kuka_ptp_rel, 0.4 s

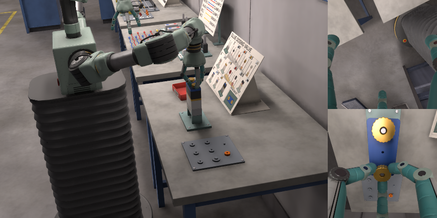R joints 116 43 -109 103 -104 103 -123, 483 -231 196, -1 0 -100, 84 -55 0, 23, tips 0 -19 145, 16 10 145, -17 10 145. L joints -3 125 28 123 -82 107 -82, 305 336 324, 0 0 -100, 0 -100 0, 142, tips 0 82 147, 71 -41 147, -71 -41 147. Torso joints 355. Base. Camera 21 -1684 864, 19 87 -45, 97 -25 -7

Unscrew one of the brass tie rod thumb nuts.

R: PTP_REL {A1 0.64, A2 -0.29, A3 -1.04, A4 -0.18, A5 0.85, A6 -0.71, A7 -17.82}
R: GRIP(8.3)
R: SET_index({index_x 1.4, index_y 0.6, index_z 1.3})
R: SET_middle({middle_x -1.4, middle_y 0.6, middle_z 1.4})
